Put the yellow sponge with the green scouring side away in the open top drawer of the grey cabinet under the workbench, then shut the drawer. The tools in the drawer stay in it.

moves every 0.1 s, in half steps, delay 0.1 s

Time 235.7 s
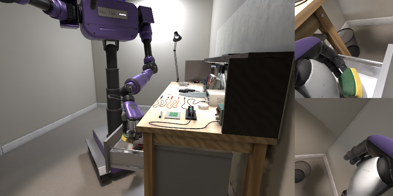C513 R454433435500600500552500414168t526482716i537682718m507683719r478684713l451681680e321403479 L469631503487599490444501583075t527471718i537369720m507370719r479375713l452372691e509515644

L526592499e494462423
L521576497e477464425
L521562497e458466430
L521554497e436470439
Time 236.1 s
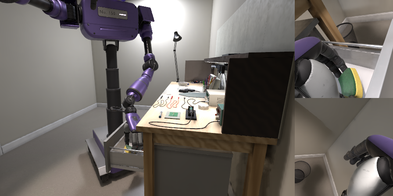C513 R454433435500600500552500414168t526482716i537682718m507683719r478684713l451681680e321403479 L473650502487599489444502583075t527471718i537369720m507370719r479375713l452372691e506509632

L518542500e427474449
R498498504 L514530504
L510512505
L508502506t499497500
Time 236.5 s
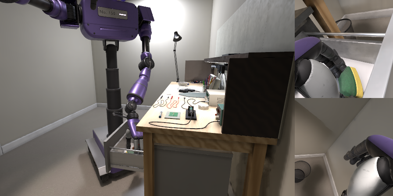C513 R454433435500600500552500414168t526482716i537682718m507683719r478684713l451681680e321403479 L475658502486598489444501583076t528471718i537369720m507370719r479375713l452372691e498506626

hold
L508496506
hold
hold
